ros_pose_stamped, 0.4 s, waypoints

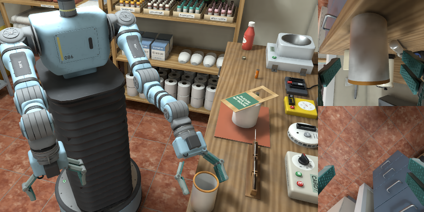R 553 -212 66, 0 0 -100, 0 100 0, 120. L 743 147 77, 86 -9 -51, 11 99 0, 105. Camera 1110 -200 705, -71 39 -59, 47 88 1
right_pose: {position: {x: 0.5535, y: -0.2120, z: 0.0655}, orientation: {x: 0.000, y: 1.000, z: -0.001, w: 0.000}}
right_gripper: {position: 0.1200}
left_pose: {position: {x: 0.7429, y: 0.1470, z: 0.0769}, orientation: {x: 0.047, y: 0.867, z: -0.025, w: 0.496}}
left_gripper: {position: 0.1050}

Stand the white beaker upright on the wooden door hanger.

right_pose: {position: {x: 0.5527, y: -0.2119, z: 0.0660}, orientation: {x: 0.000, y: 1.000, z: 0.000, w: -0.001}}
left_pose: {position: {x: 0.7573, y: 0.1452, z: 0.0688}, orientation: {x: 0.047, y: 0.865, z: -0.027, w: 0.500}}
left_gripper: {position: 0.0611}
